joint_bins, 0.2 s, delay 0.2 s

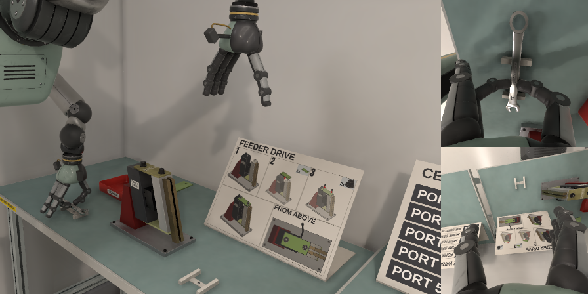R joints -12 127 23 124 -73 33 51, 405 -371 471, 0 0 -100, 0 100 0, 126, tips 0 -75 145, 23 74 147, 0 74 147, -23 74 147. L joints 62 47 -114 111 -54 -30 -29, 307 227 21, -6 0 -100, 100 6 -6, 7, tips 0 13 128, 23 -84 143, 0 -12 131, -23 -89 140. Torso joints 860. Base. Camera -239 -937 598, 70 66 -28, 70 -71 6

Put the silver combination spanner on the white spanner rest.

128 128 128 128 128 128 128 255 128 128 128 128 128 128 128 128 128 128 128 128 127 127 128 127 129 128 127 0 128 128 128 128 128 128 128 128 128 128 128 128 128 128 128 128
